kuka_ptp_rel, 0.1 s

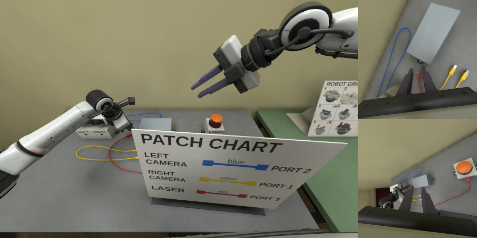R joints 123 54 -109 114 -73 47 89, 504 -97 330, 41 55 -73, -35 -65 -68, 26. L joints 53 39 -55 93 -128 83 -15, 574 216 70, 34 -7 -94, -80 -55 -25, 29. Torso joints 386. Base. Head -4 46. Camera 150 -5 556, 70 -5 -72, -7 -100 0

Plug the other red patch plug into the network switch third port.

R: PTP_REL {A1 0.05, A2 0.05, A3 0.00, A4 0.09, A5 -0.03, A6 0.01, A7 0.06}
L: PTP_REL {A1 -0.74, A2 -0.28, A3 -0.35, A4 -1.29, A5 -0.55, A6 -1.55, A7 -0.40}
